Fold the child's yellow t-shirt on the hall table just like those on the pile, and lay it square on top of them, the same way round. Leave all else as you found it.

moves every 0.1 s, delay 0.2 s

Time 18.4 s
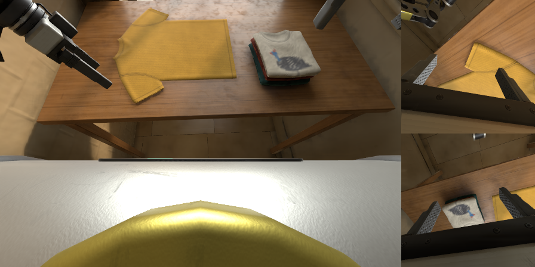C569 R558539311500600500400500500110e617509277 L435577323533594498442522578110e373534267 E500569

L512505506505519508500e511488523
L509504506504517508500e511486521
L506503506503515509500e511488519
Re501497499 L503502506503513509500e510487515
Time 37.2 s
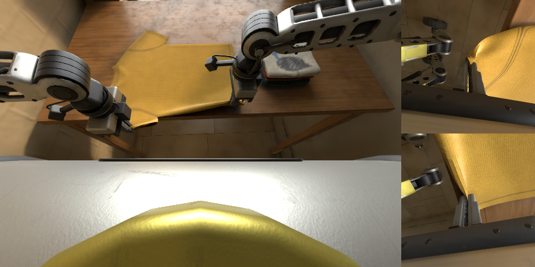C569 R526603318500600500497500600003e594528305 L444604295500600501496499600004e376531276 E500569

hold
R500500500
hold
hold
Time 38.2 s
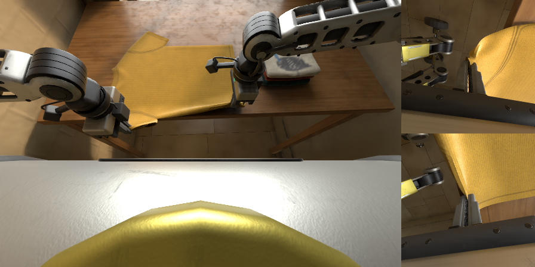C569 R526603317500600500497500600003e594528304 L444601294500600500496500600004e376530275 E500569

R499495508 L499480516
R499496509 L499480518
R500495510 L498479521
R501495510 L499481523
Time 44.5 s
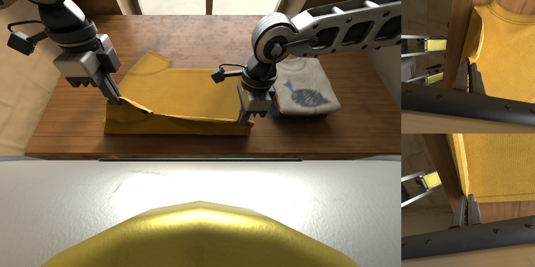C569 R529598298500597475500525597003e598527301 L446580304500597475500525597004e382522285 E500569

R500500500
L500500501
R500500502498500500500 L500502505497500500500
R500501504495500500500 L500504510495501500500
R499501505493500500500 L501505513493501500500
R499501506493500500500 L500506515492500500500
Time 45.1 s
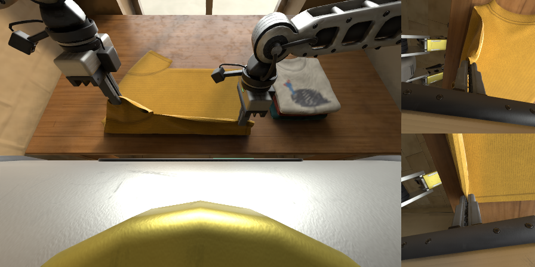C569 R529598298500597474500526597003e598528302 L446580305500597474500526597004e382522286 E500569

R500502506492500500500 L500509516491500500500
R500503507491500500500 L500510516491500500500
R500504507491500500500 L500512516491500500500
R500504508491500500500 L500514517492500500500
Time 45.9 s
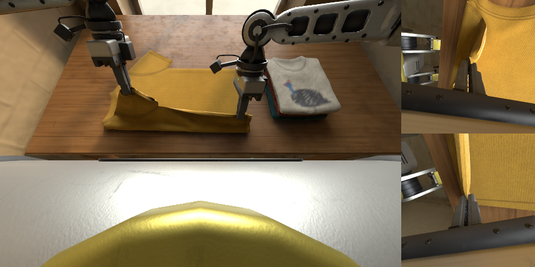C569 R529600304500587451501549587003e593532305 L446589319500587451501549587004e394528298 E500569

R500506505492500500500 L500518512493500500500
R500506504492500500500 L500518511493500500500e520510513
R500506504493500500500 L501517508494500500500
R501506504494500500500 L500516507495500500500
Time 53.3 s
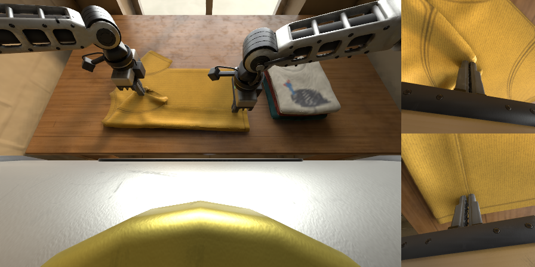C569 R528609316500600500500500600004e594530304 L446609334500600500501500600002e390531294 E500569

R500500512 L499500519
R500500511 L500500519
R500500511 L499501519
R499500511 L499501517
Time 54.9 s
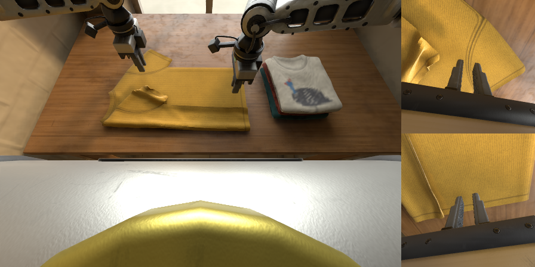C569 R528602334500600500501500600018e591526306 L446601357500600500500500600019e401529304 E500569

R499494526 L504495526502500500500
R500495526500500500504 L504495526502500500506
R500497525 L503496525502500500500
R501498524500500500503 L502498523503500500503
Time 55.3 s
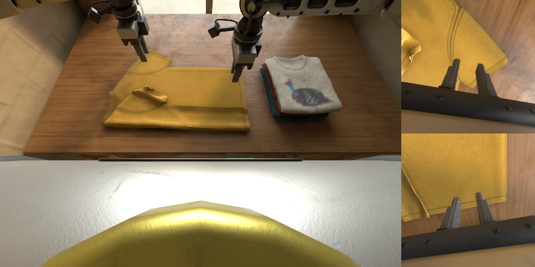C569 R528599345500600500501500600029e587525308 L448599368500600501501499600031e409529308 E500569

R500498521 L502499519
R500499516 L502499515502500500500
R501500509 L502500509
hold
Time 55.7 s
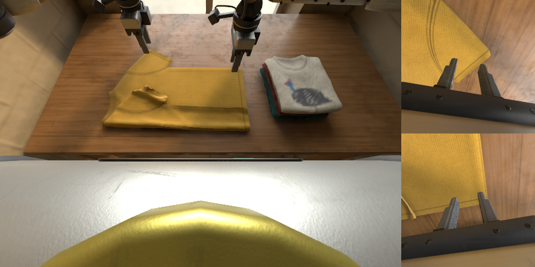C569 R528598355500600499501501600036e582526311 L449597378500600504501496600040e417531312 E500569

hold
R500500500
L499499499500500500503
L498498492
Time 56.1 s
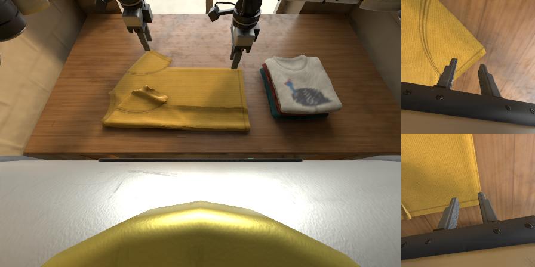C569 R528598357500600500501500600036e581527311 L449597380500600505501495600040e419531313 E500569

L497497483499500500491
L495497475
L494496471498500500488
L494496469
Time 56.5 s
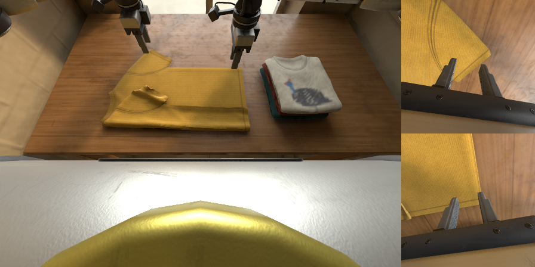C569 R528598357500600500501500600036e581527311 L448596375500600504501496600034e415530311 E500569

L494496467498500500495
L493498464498500500500e474494484
L493499462498500500495e474494482
Re499499500 L493500460498500500500e475496480
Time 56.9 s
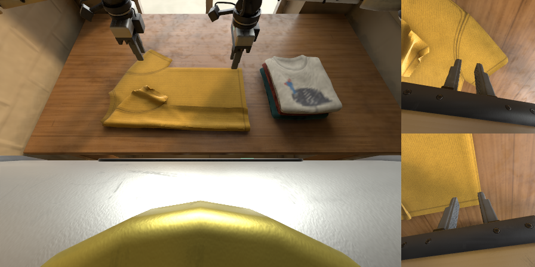C569 R528598357500600500501500600036e581527311 L446595361500600502501498600026e403528305 E500569

L492501458498500500494e474499478
Re500501500 L491502457e475499476
L491503456499500500495e475498474
L491506456e477502474
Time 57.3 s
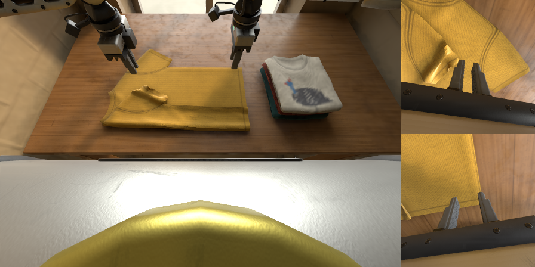C569 R528598357500600500501500600036e581526311 L442595344500600501501499600015e392527296 E500569

L491507457e481502473
L492510461
L493512466500500500497
L495515472499500500504
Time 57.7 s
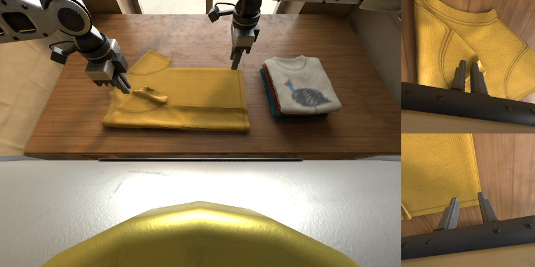C569 R528598357500600500501500600036e581526311 L438598326500600501501499600010e382527285 E500569

L496517477
L497520483
L498520487
L499513490500500500500
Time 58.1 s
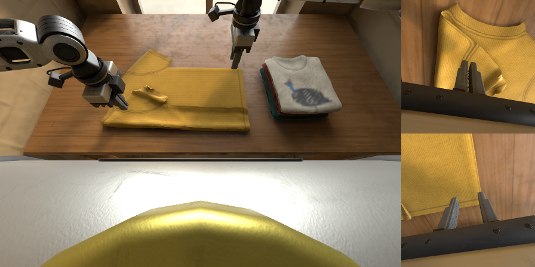C569 R528598357500600500501500600036e581526311 L436604314500600500501500600004e377530278 E500569

L500504491
L500500492500500500497
L500500491
L500500491500500500506
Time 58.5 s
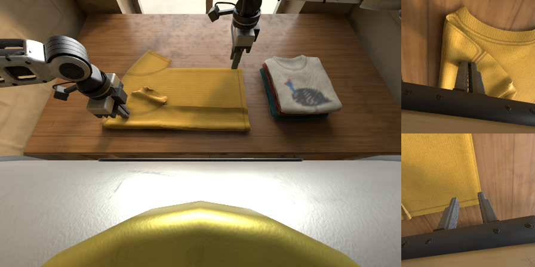C569 R528598357500600500501500600036e581526311 L436609310500600500501500600000e376532276 E500569

L500500491
L500500491
L500500490
L500500490
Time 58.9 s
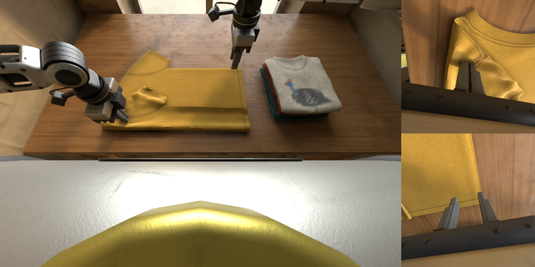C569 R528598357500600500501500600036e581526311 L436608306500600500500500600002e375532274 E500569

L500499492
L500495494
L500489497500500500507
L500482503
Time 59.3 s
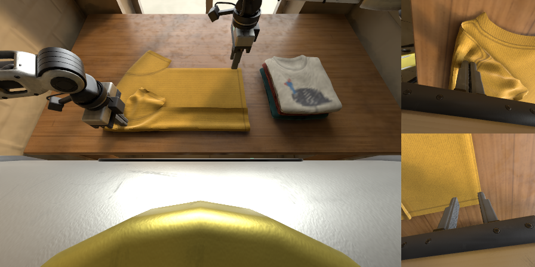C569 R528598357500600500501500600036e581526311 L436608302500600500500500600002e374532272 E500569

L500478509500500500506
L502477517e503490509
L504478525500500500504e507490516
L505483527e509493518
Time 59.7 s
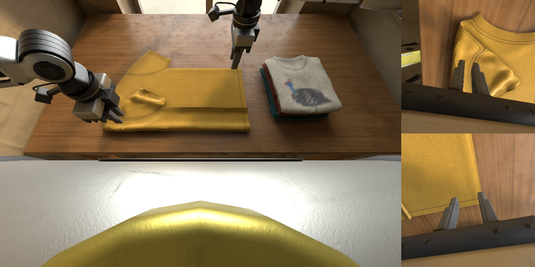C569 R528598357500600500501500600036e581526311 L436600305500600500500500600014e374530270 E500569

L505490524e508495516
L503495514
hold
L500500500
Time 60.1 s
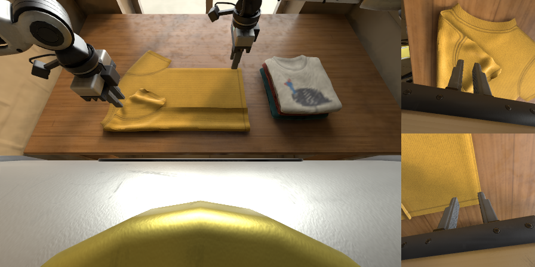C569 R528598357500600500501500600036e581526311 L438594315500600500500500600018e377527277 E500569

hold
L500501501500500500504
L501500507
L502500514
L503500520
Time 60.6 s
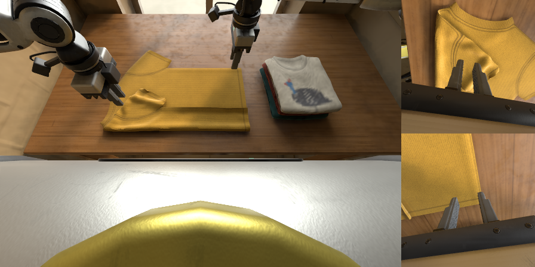C569 R528598357500600500501500600036e581526311 L438594315500600500500500600022e377526278 E500569

L504499523
L504499527
L504499529500500500503
L504500531
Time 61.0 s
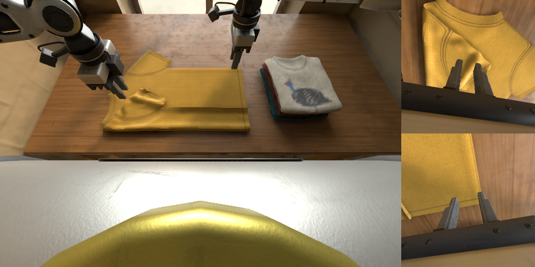C569 R528598357500600500501500600036e581526311 L439594323500600500500500600022e380526283 E500569

L504500533e516497519
L504499534
L505498535501500500505
R500501501 L505500535
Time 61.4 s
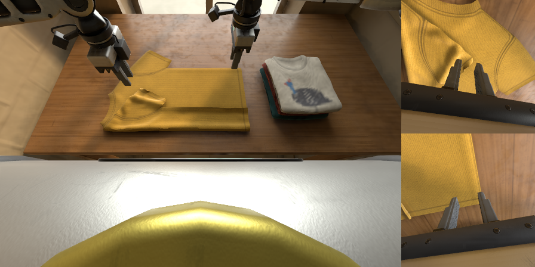C569 R528598357500600500501500600036e581526311 L441593336500600500500500600025e386526291 E500569

R500504501 L505502535500500500503
R500507501 L505502536
R500507502 L505502538
R500508502 L505504539e528502519
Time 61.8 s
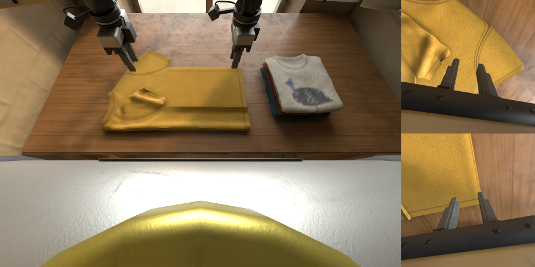C569 R528598357500600500501500600036e581526311 L443593351500600499500501600033e395526299 E500569

R500508502 L505507538501500500504
R500508502 L505509536
R500509502 L504511532
R500509502 L502510527
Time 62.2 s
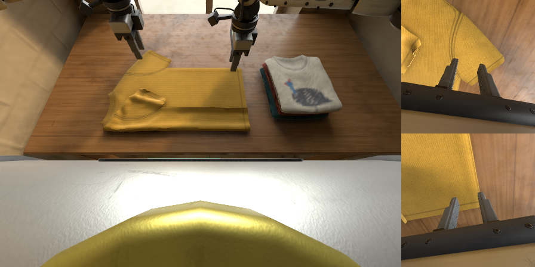C569 R528602358500600500501500600036e580529311 L445595367500600499500501600037e407528308 E500569

R499508501 L501511522
R499508502 L500514517
R500508502 L500518514
R501506502 L500519510
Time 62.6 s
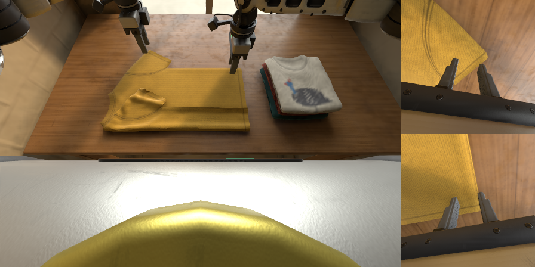C569 R528605359500600500501500600036e579531312 L447600379501600499500501600037e421533313 E500569

R501504502 L500518507
R500503501 L499511504
hold
hold
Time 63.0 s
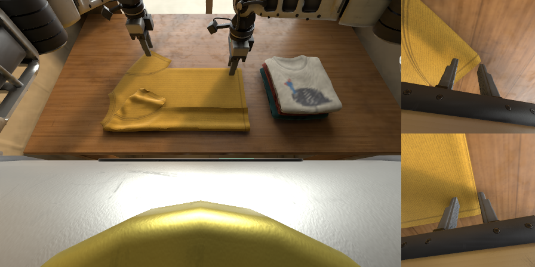C569 R528608360500600500501500600036e578532312 L447607384500600500500500600037e430538315 E500569

hold
R500503500 L500504500
R500506500 L501507500
R500506500
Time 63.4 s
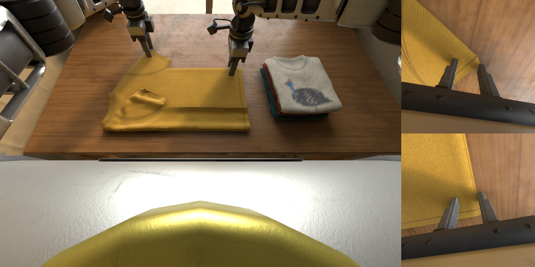C569 R528609360500600500501500600036e578532312 L447608384500600500500500600037e431539315 E500569

hold
hold
R500504500500500500495 L500502500500500500495
R500504500500500500490 L501502499500500500490
R500504499
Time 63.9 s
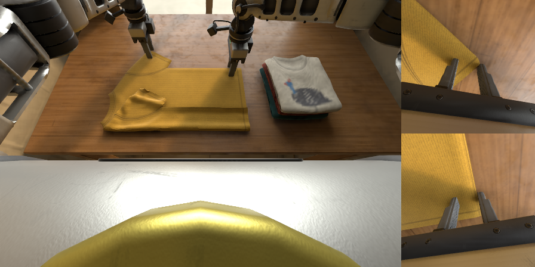C569 R528610360500600500501500600036e577533312 L447610384500600500500500600037e432540315 E500569

R501504499500500500494 L500502499500500500495
R501504498 L500502498
R500504498500500500495 L500503499500500500495
L500502499
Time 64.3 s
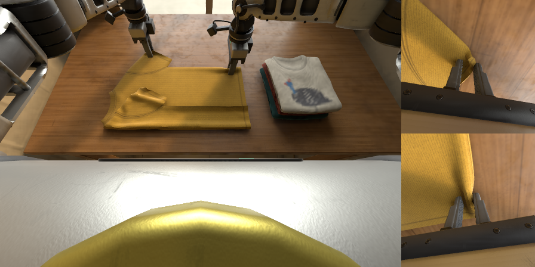C569 R528610360500600500500500600020e577533312 L447609384500600500500500600022e431540315 E500569

R500504499500500500495 L500502499500500500494
R500504498
R501504498500500500497 L500502499500500500497
R500504498 L500502498
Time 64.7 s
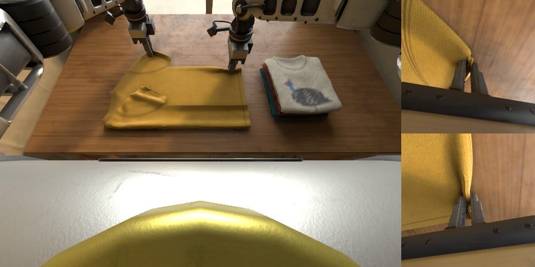C569 R528610359500600500500500600011e578533312 L447609383500600500500500600011e430539315 E500569

R500504498 L500502498500500500495
hold
R501504498 L499502499
hold
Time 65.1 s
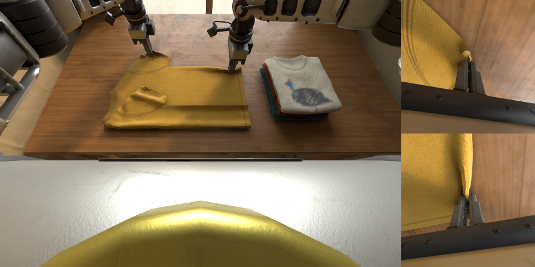C569 R528609359500600500500500600007e578533312 L447609382500600501501499600004e428539314 E500569

hold
hold
R501502498 L500497499
R501499497 L500491498
R501496497 L500486498
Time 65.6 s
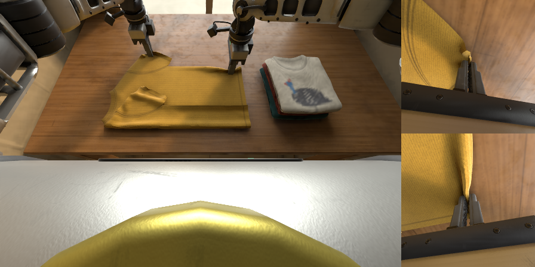C569 R528609359500600500500500600007e579533312 L447609382500600501501499600004e428539314 E500569

R500494498 L500483497e491488500
R499492498500500500495 L499481495e489486500
R499492498 L500480494e487486497
R500491497 L500480492
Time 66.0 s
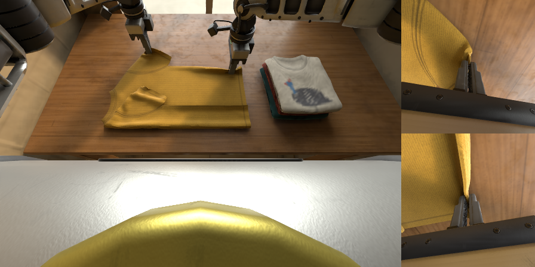C569 R528608358500600500501500600006e579532311 L447604381500600501501499600004e424536314 E500569

R500491497 L501479491
R500490495 L500478489
R500490494 L500478487
R500491493 L500479484
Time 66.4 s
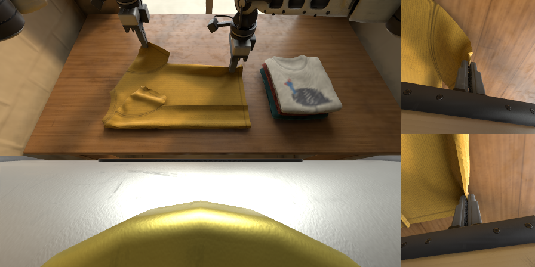C569 R528604356500600500500500600003e581530311 L447596378500600501500499600004e418530312 E500569

R500493493 L501480482
R500493492 L501480480
R501493491 L500481479
R500493490 L500483477e483486489
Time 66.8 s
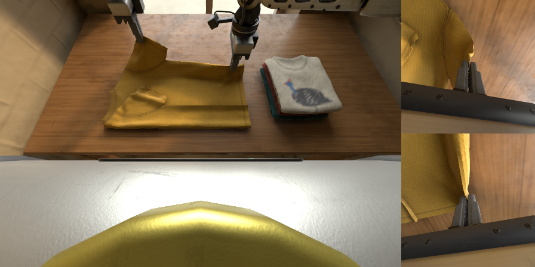C569 R528601354500600500500500600003e583528310 L447586371500600501500499600004e410525309 E500569

R500495490 L500485475e483489489
R500497491 L500488476e484493489
R500498492501500500500 L499491477e485495489
R500500493502500500500 L499495478500500500500
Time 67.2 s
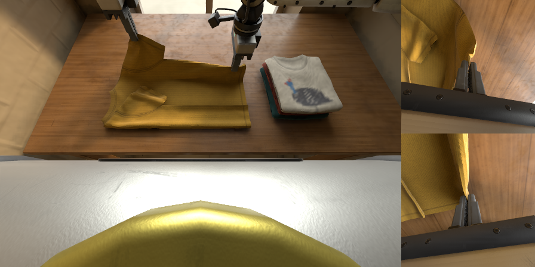C569 R528598349500600500500500600003e585526309 L447579362500600501500499600004e403520305 E500569

R500499494504500500500 L499496480502500500500
R500499494505500500500 L499498482504500500500
R499499494505500500500 L499499483505500499500
R500500494505500500500 L500499485505500499500
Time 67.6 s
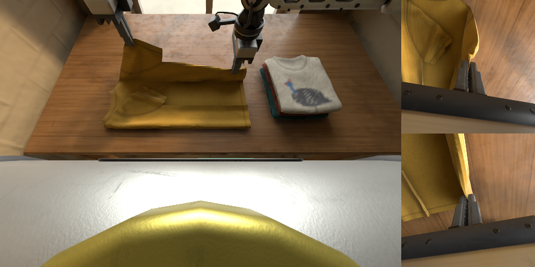C569 R528597346500600503500497600003e588525308 L447576352500600502501498600004e396519300 E500569

R500501495505500500500 L500498486506500500500
R500501496505500500500 L500499488506500500500
R500500497504500500500 L500500489505500500500
R500499499503500500500
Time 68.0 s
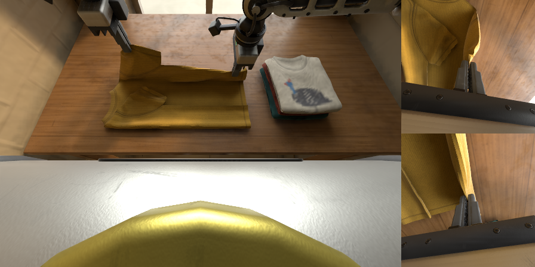C569 R528597344500599511500489599003e590524307 L447576346500599511501489599004e390519294 E500569

hold
L500500500
hold
hold
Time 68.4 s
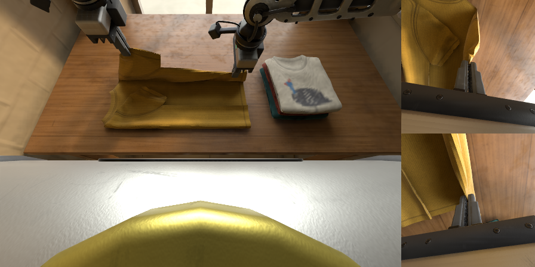C569 R528597343500599515500485599003e591524306 L447576343500599515500485599004e388519292 E500569

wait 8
R500500498502500500500 L500502495501500500500
R500501495504500500500 L500503489502500500500
R501501494506500500500 L500504485503500500500
R501501494507500500500 L500505484503500500500
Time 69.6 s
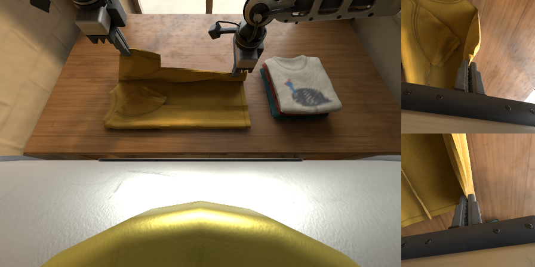C569 R528597343500599516500484599003e591524306 L447576342500599515501485599004e388519292 E500569

R500501493508500499500 L501507483503500500500
R500501492508500500500 L501509482503500500500e493501491
R499501492509500500500 L501511481503500500500e493501491
R500502492509500500500 L501513481503500500500
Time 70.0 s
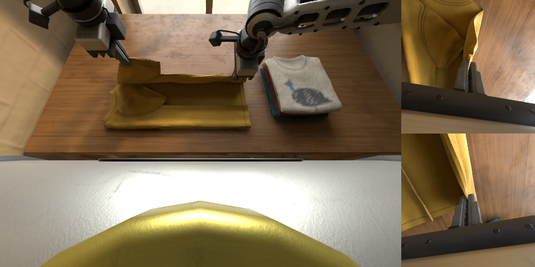C569 R528598340500597525500475597003e593524305 L447578335500598520501480598004e384521288 E500569

R500504493510500500500 L500516481502500500500
R500505493510500500500 L500519481502500500500
R500505493510500500500e501504500 L500520482502500500500
R500505494510500500500e499505501 L499520485503500500500
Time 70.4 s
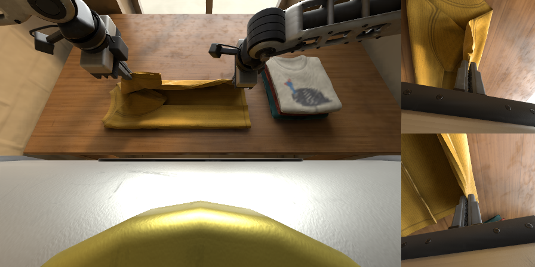C569 R528598337500592538500462592003e595525304 L447584327500597524501476597004e382522284 E500569

R500506495510500500500e498508502 L499519488505500500500
R500507495510500500500 L500519489506500500500
R501507495510500500500 L500517491507500500500
R500506496509500500500 L500516492508500500500
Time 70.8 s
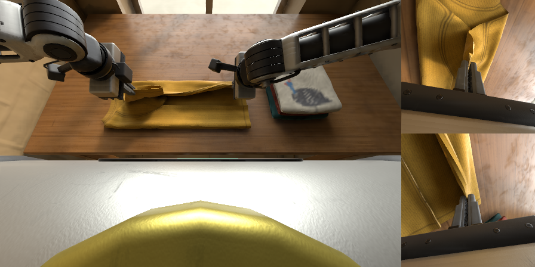C569 R528601334500586552500448586003e595527304 L447592321500596529500471596004e380526282 E500569

R500506497508500500500 L500515493508500500500
R500506497507500500500 L501513495509500500500
R500506497506500500500 L501512497508500500500
R500504498505500500500 L500510498507500500500
